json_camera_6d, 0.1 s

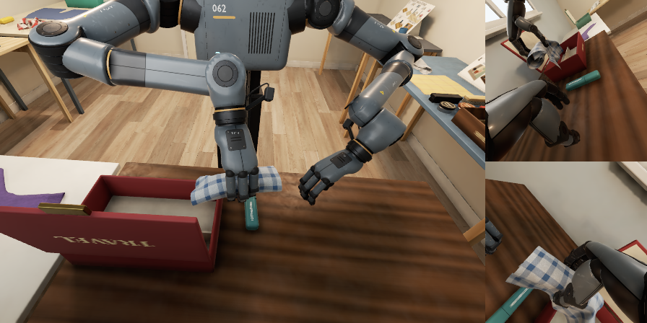R 0 47 505, -5 66 75, 22 74 -64, 45, tips 16 12 124, 26 73 125, 6 74 124, -15 73 121. L 202 77 636, -12 74 66, 91 -19 38, 56, tips 17 -11 124, 27 -83 124, 6 -83 124, -16 -83 121. Base. Camera 582, 3 -73 -69
{"right": {"position": [0.000, 0.047, 0.505], "rotation": [0.974, -0.135, 0.182, 0.222, 0.736, -0.640], "gripper": 0.045, "thumb": [0.016, 0.012, 0.124], "index": [0.026, 0.073, 0.125], "middle": [0.006, 0.074, 0.124], "ring": [-0.015, 0.073, 0.121]}, "left": {"position": [0.202, 0.077, 0.636], "rotation": [-0.404, -0.647, 0.646, 0.906, -0.188, 0.378], "gripper": 0.056, "thumb": [0.017, -0.011, 0.124], "index": [0.027, -0.083, 0.124], "middle": [0.006, -0.083, 0.124], "ring": [-0.016, -0.083, 0.121]}, "base": [0.000, 0.000, 0.000]}

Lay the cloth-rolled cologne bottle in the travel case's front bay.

{"right": {"position": [-0.026, 0.050, 0.500], "rotation": [0.967, -0.152, 0.207, 0.250, 0.740, -0.624], "gripper": 0.030, "thumb": [0.018, 0.035, 0.120], "index": [0.025, 0.062, 0.122], "middle": [0.006, 0.068, 0.123], "ring": [-0.015, 0.069, 0.120]}, "left": {"position": [0.178, 0.078, 0.632], "rotation": [-0.358, -0.658, 0.662, 0.924, -0.150, 0.351], "gripper": 0.056, "thumb": [0.017, -0.011, 0.124], "index": [0.027, -0.083, 0.124], "middle": [0.006, -0.084, 0.124], "ring": [-0.016, -0.083, 0.121]}, "base": [0.000, 0.000, 0.000]}
